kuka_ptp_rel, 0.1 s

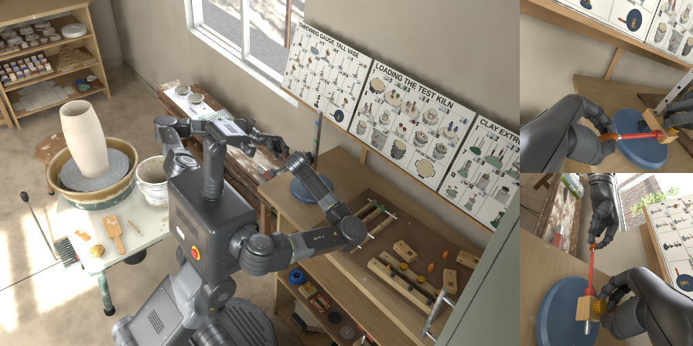R joints 84 15 -69 110 44 -81 19, 492 73 111, 42 -12 -90, 48 87 11, 7, tips 9 37 123, 25 64 125, 5 56 123, -10 40 59, -21 40 54. L joints 69 76 -70 107 129 -28 17, 500 227 85, -5 -86 -51, -100 5 0, 8, tips 15 -36 124, 23 -57 125, 7 -60 125, -10 -43 56, -22 -42 51. Torso joints 219. Base. Camera -438 -893 1315, 44 60 -67, 81 -59 0

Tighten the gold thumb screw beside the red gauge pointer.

R: GRIP(0.0)
L: PTP_REL {A1 -0.03, A2 0.03, A3 0.02, A4 0.00, A5 0.06, A6 0.00, A7 -0.06}
L: GRIP(0.0)
